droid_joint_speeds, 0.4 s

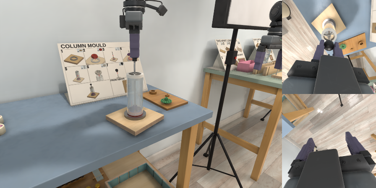R joints -30 8 -19 116 28 -85 -8, 239 -196 190, 0 0 -100, 0 -100 0, 94. L joints 28 81 -77 123 -50 -31 -163, 222 374 253, 0 0 -100, 98 -21 0, 29. Torso joints 786. Base. Camera -340 463 320, 92 -18 -35, -19 -98 1

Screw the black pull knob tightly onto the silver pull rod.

[0.00, 0.00, 0.00, 0.00, 0.00, 0.00, 0.00, 0.00, 0.00, 0.01, 0.00, 0.01, 0.02, 0.00, -0.01, 0.26, 0.000, 0.000, 0.000, 0.000]
